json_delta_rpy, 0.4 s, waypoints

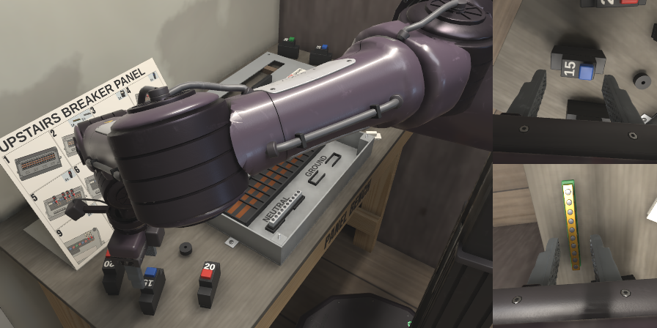R 158 -473 900, 0 1 -100, 98 -21 0, 32. L 443 352 930, 0 0 -100, 32 -95 0, 60. Base. Camera 66 693 1572, 34 -68 -65, -90 -44 -1

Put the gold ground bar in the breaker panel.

{"right": {"position": {"x": -1.8, "y": -11.0, "z": -15.8}, "rotation": {"roll": -0.2, "pitch": 0.0, "yaw": 0.1}}, "left": {"position": {"x": 0.1, "y": 0.0, "z": -0.6}, "rotation": {"roll": 0.0, "pitch": 0.1, "yaw": 0.0}}, "base": {"forward": 0.0, "left": -0.1, "turn_left": 0.0}}
